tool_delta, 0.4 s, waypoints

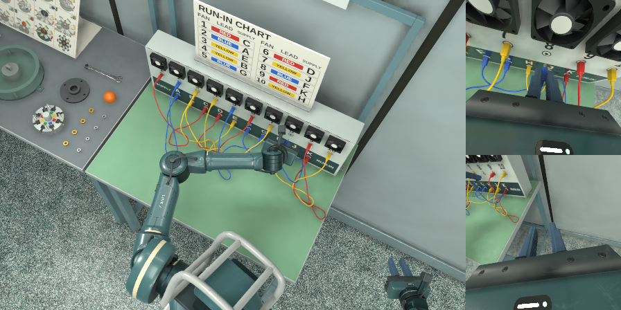R 556 1384 301, 0 53 85, 100 0 -1, 24. L 246 1438 721, 33 71 62, 89 -1 -46, 11. Base. Camera 1593, 4 90 43, 100 -4 0

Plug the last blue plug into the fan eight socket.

R500500500500500500501 L508499509500500500489 B500500500
